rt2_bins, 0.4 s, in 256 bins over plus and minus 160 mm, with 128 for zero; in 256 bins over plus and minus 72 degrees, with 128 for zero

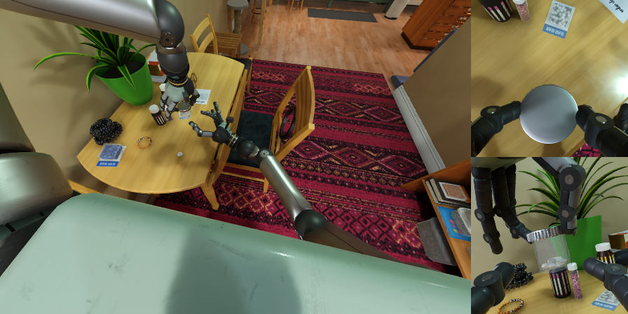R 542 258 139, 26 91 31, 96 -23 -15, 62, tips 0 -41 145, 23 103 129, 0 38 146, -23 103 129. L 558 317 180, 24 24 -94, 71 -71 0, 44, tips 0 31 144, 23 -78 144, 0 -30 146, -23 -78 144. Camera 121 16 607, 50 11 -86, 21 -98 0

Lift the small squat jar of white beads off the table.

0 137 157 130 127 128 127 127 128 127 128 128 128 128 128 130 128 128 128 128 128 128 128 128 128 128 196 128 128 128 128 128 128 128 128 128 128 128 128
